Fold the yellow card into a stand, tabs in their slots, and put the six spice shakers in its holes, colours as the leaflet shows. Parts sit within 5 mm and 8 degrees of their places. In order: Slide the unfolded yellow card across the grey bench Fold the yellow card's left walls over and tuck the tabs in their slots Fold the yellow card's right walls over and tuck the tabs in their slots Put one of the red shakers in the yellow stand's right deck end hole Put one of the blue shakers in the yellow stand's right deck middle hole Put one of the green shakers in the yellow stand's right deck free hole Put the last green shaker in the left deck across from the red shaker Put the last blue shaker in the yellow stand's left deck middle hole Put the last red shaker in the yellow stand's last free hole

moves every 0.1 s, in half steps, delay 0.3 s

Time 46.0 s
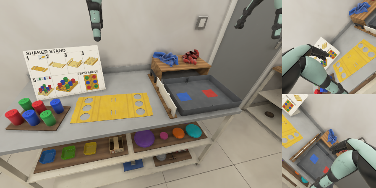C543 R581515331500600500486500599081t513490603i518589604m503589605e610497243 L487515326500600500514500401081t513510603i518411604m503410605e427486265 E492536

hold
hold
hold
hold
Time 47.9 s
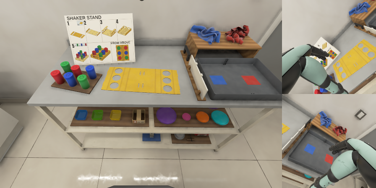C549 R624551333480598498525507596081t513490603i518589604m503590605e632535244 L501513328500600500500500400081t513510603i518411604m503410605e432483276 E500542

R396658581499500486500e446620592
R388638583511500476500
R380608579523498475500
R367582570531494475500
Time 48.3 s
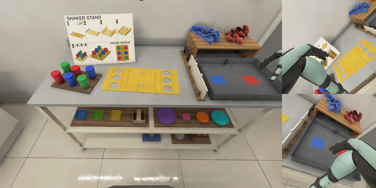C549 R613588350478597489529517594081t513490603i518589604m503590605e626563264 L501513328500600500500500400081t513510603i518411604m503410605e432484276 E500542

R355560557535490480500
R352538547535486484500
R354520535535482488500
R361508522532480491500
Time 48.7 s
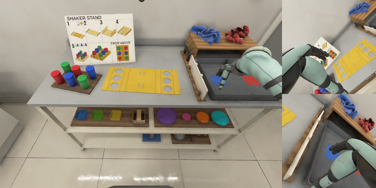C549 R588611369496600504528497596081t513490603i518589604m503590605e611579278 L501513328500600500500500400081t513510603i518411604m503410605e432483276 E500542

R379498513528482493500e445526522
R404492506524486497500e457516518
R432492501516490499500e469512511
R460492498510494500500e480506507
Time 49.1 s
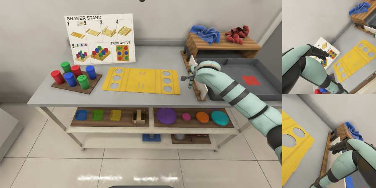C549 R558615378503596527514473595081t513490603i518589604m503590605e597588285 L501513328500600500500500400081t513510603i518411604m503410605e433483276 E500542

R484494497
hold
hold
hold
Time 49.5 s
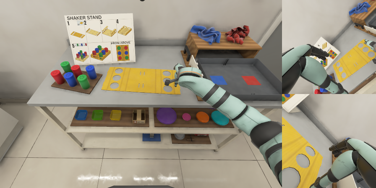C549 R545614380503593537508463593081t513490603i518589604m503590605e593589287 L501513328500600500500500400081t513510603i518411604m503410605e433483275 E500542

hold
R500494496
R500492496
hold
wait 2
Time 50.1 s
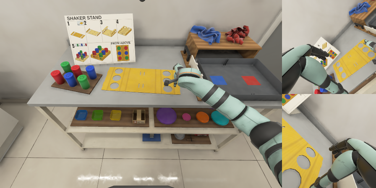C549 R545614380503593537508463592081t513490603i518589604m503590605e593589287 L501513328500600500500500400081t513510603i518411604m503410605e433483276 E500542

R496500498t500505501i500495501m500494500 L486524509502500500500t500495501i500505501m500506500
R496504498t500511501i500489501m500489500 L473554523506502500500t500489501i500511501m500511500
R496506498t500511501i500487501m500488500 L464580540508502500500t500489501i500512501m500512500
R496508500t500512500i500488500m500488500 L462598552510502498500t500488500i500511500m500512500
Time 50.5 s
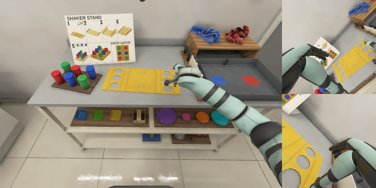C549 R545614380503593537508463592081t513491604i518588605m503589605e593589287 L500515329500600500500500400081t513509604i518412605m503412605e431484277 E500542

R496512498t500511500i500489500m500488500 L459608556510502498500t500489500i500511500m500512500
R496512498t500512500i500489500m500488500 L462608552510502500500t500489500i500511500m500512500
R496510498t500512500i500489500m500488500 L464608546512502501500t500488500i500511500m500512500
R498508498t500511500i500488500m500488500 L464608544512502499500t500489500i500512500m500512500
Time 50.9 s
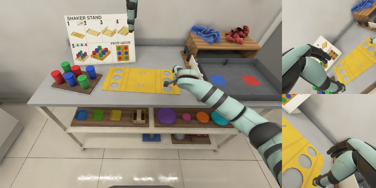C549 R545616380503593537508463593055t513505605i518572605m503573605e593590286 L493536341501600507498507400055t513495605i518428606m503427605e423494284 E500542

R498510500t500510500i500494500m500493500 L466608546512502499500t500490500i500506500m500505500
R496510500t500503500i500494500m500495500 L468608551512502501500t500495500i500506500m500505500
R496510498t500503500m500496500 L468606553512502501500t500497500m500504500
R496510498t500503499i500496499m500498499 L466604550512502501500t500497499i500504499m500502499
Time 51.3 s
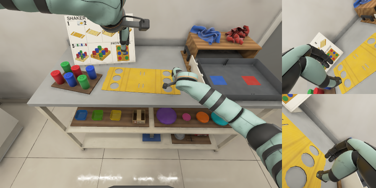C549 R544619380503593537508463592028t513518605i518559606m503559605e592591286 L486561352501599515497515401029t513482605i518441606m503441605e417507292 E500542

R496508498t501515496i500490497m500495498 L462602548512502499500t501485496i500511497m500505498
R498508498t500502500i500499500m500499500 L458604552512502499500t500497500i500502500m500501500e487578519
R498508500t501508498i500495499m500497500 L457606554512502501500t501491498i500506499m500504500e497580520
R498508500t499495501i500505501m500502501 L459606554512502501500t499506502i500495501m500499501e501586518
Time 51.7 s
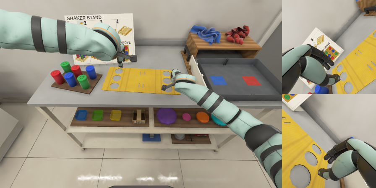C549 R543622380503593537508463593017t513524604i518553605m504555604e590593286 L479584364502597523495523403018t513476604i518447605m504444604e413524298 E500542

R498510500t500496501 L462606552512502499500e503592514
R498510498 L464602548512502499500e508590510
R498508498500498498500 L468586541512502501500e512580507
R498506498 L476566533510502500500e516568505
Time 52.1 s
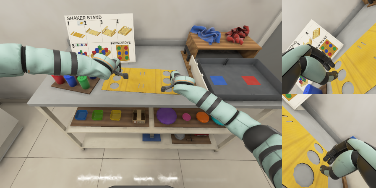C549 R543625381503593537508463593016t513526604i518554605m504555605e590593286 L471608377503595530493530405016t513474604i518447605m503445605e413541302 E500542

R500502498500500500500 L485544523508500500500e516550503
R500502496 L491530514e516534503
L496512506
L498500502
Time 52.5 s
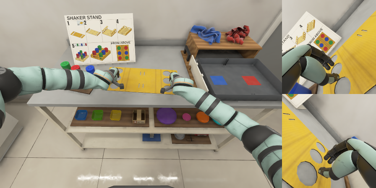C549 R543627381503593537507463593020t513523604i518555605m503556605e589594285 L466625385503593536492536407020t512477605i518445605m503445605e416555302 E500542

L498496500
hold
hold
hold
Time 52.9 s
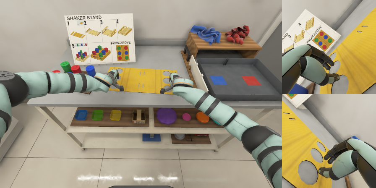C549 R543627380503593537507463593020t513523604i518555605m503556605e589594285 L465627386503593537492537407020t512477605i518445605m503445605e416557302 E500542

L500494498
L500492496
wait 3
R486502497 L488504497
R476510497 L476514497
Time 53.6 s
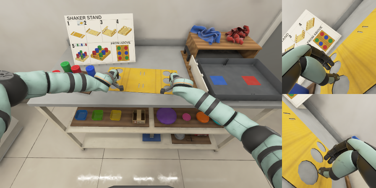C549 R543627380503593537507463593020t513523604i518555605m503556605e589594285 L465626386503593537492537407020t512477605i518445605m503445605e416557302 E500542

R480520497 L480524491
R488526491 L491528482
R499518476500498500500 L499520468502498498500
R506506460e523510481 L504506454502496500500e482506489
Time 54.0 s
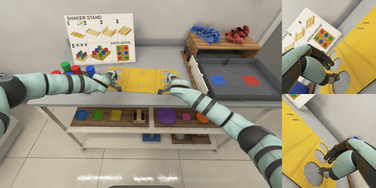C549 R539630381503593537507463593020t513523604i518555605m503556605e586596286 L462630386503593537492537407020t512477605i518445605m503445605e414559301 E500542

R506500452500496500500 L504500446500496500500
R506498450500496500500t499496501 L505500444t500504500
R506498452t499495501 L503500444500498500500t500504500
R504498454500496500500 L502500446500496500500
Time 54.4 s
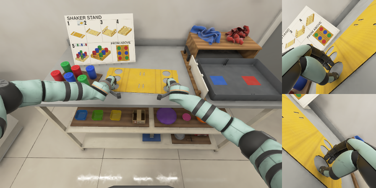C549 R539633374502593537505463593017t513526604i518555605m503556605e590598282 L462632377503593538495538408017t512474604i518445605m503445605e410561299 E500542

R504498456t499495501 L504500446t500505501e486502491
R506500458500498500500 L506500446498498500500
R506500458500496500500t499495501e521504479 L504500446498496500500
R504500456e523502481 L502500448t500505501
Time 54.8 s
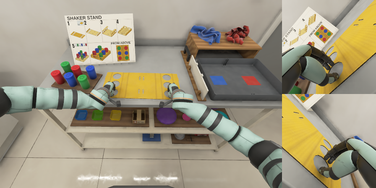C549 R540632364501593537503463593019t513524604i518555605m503556605e595601276 L462632366502593538497538407018t513475604i518445605m503445605e404562296 E500542

R504500460e517504481 L502502454500498502500t500506501
R503500468498498500500t500495501e511506484 L502502464
R503500476t500494501e509504488 L501502476500498500500
R501498484500498500500 L501500484t500507501
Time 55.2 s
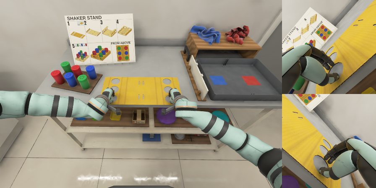C549 R540632356501593538501462593019t512524604i518555605m503556605e599602271 L462632355501593538498538407018t513475604i518445605m503445605e401563294 E500542

R500488492 L500484492t500505501
R498478498t500499500 L498470492502500502500t500499500
R487474511494494500500t500503499 L487472475518500509500t500497500
R471474525486486497500 L478484455537502514500t500496499e479530475
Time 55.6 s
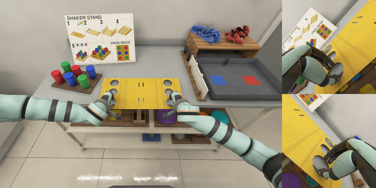C549 R540632352500593537500463593024t512519605i518555605m503556605e600603268 L462631352501593538499538407024t513481605i518445605m503445605e399563293 E500542

R450482542478478497500 L469496441553504518500e480554463
R433494555472472495500t500502500 L463506432563504523500e482572455
R429498559472468495500 L467520440567508519500e492582454
R431500555472468495500 L474532453567510515500e506584458
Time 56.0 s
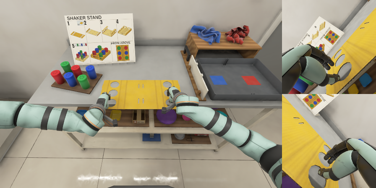C549 R534628358498596528491472596021t512522604i518555605m504556605e597597278 L457628345494580559494559419020t513478604i518445605m503445605e394569288 E500542

R444500546476474493500 L480536465560510511500e514578463
R459500532482480493500 L485536477548510508500e516572461
R471498521488486495500 L491528486534508506500e514556467
R481496513492490498500 L494516490522504503500e513536477
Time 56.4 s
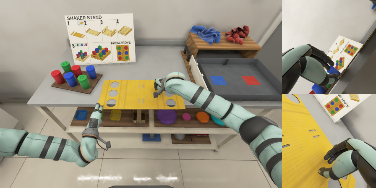C549 R521629370498600507469493595020t512523604i518555605m504556605e583586293 L451632336492543590483588456020t513477604i518445605m503445605e394585278 E500542

R492496506 L498508494512502501500
hold
hold
hold
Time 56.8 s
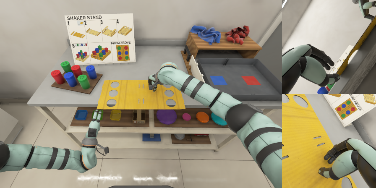C549 R516630373500600499461501592020t512523604i518555605m504556605e576583298 L449637334495525597480595474020t513477604i518445605m503445605e397594273 E500542

L500496498
hold
R504498498
hold
hold
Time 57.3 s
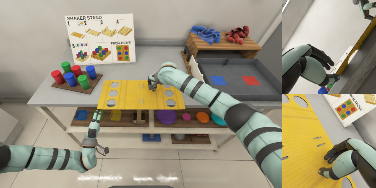C549 R516630373500600500461500592020t512523604i518555605m504556605e576583298 L449637334495525597480595474020t513477604i518445605m503445605e396594273 E500542

hold
R500498496t500494500i500506500m500506500 L500496506t500501500i500499500m500499500
R500500496t500488500i500512500m500511500 L499496514
R498502496t500483500i500516500m500516500 L501496518500500498500m500499500e504506500
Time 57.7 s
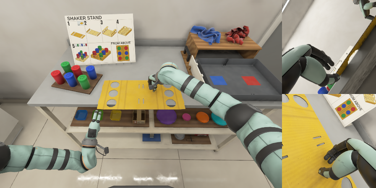C549 R516630373500600500461500592020t512523604i518555605m504556605e576583298 L449637334495525597480595474020t513477604i518445605m503445605e396594273 E500542

R498504496500498500500t500485500i500515500m500515500 L501496520e502508498
R498508498t500490500 L499494520500498498500e506502502
R500510498 L497494520500498498500e508500508
R500512496 L499496518
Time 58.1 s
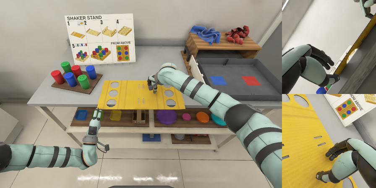C549 R516631373500600500461500592050t512508605i518571605m503571605e576583298 L449636338496526597481595474022t513478604i518444605m503444605e397595273 E500542

R500514496 L501498516500500498500
R500508498 L501496512
R502510496 L500496506
L500498504
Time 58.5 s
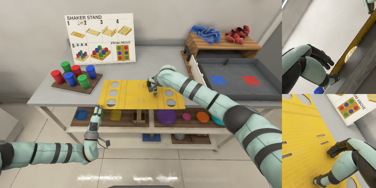C549 R516633373500600500460500592060t512503605i518576605m503575605e575584297 L449636343495526597483595474022t513478604i518444605m503444605e398595274 E500542

hold
Rt501499500
hold
hold
